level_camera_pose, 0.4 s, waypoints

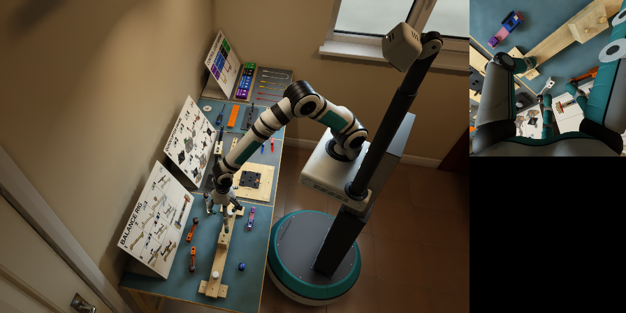R -37 1233 763, 0 100 -1, -98 0 18, 70, tips 0 -43 147, 117 -38 125, 25 34 147, -25 35 147, -112 -36 129. Base. Camera 1378, 1 76 65, 100 -1 0
R491808441500600499402500518070t500500500i500500500m500500500r500500500l500500500 B500500500

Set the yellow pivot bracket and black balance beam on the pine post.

R488809478500600500401500516070m499500500
